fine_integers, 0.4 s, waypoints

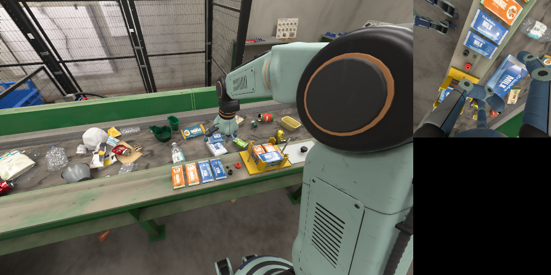R 454 28 169, 0 1 -100, 100 0 0, 103, tips 0 26 95, 66 38 146, -67 37 146. Base. Camera 51 193 639, 69 -16 -71, -22 -97 0
45392,2772,16913,-22208,-22121,-66,10288,0,2589,9517,6606,3753,14584,-6671,3734,14574,0,0,0

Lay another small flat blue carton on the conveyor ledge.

45321,2653,16941,-22206,-22118,-83,9896,0,2643,9643,6269,3642,14641,-6387,3707,14637,1700,7138,-7
